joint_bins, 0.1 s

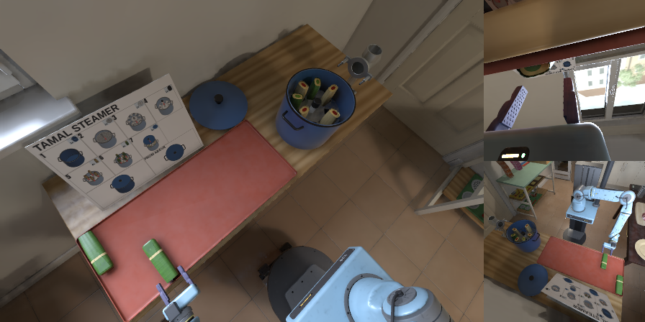R joints -80 72 -27 100 92 -64 15, 496 431 877, 99 -1 -13, 1 100 0, 62. Torso joints 580. Base. Camera 457 237 1655, 23 -30 -93, -65 -76 8

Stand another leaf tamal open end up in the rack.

128 128 128 128 128 128 128 221 128 128 128 128
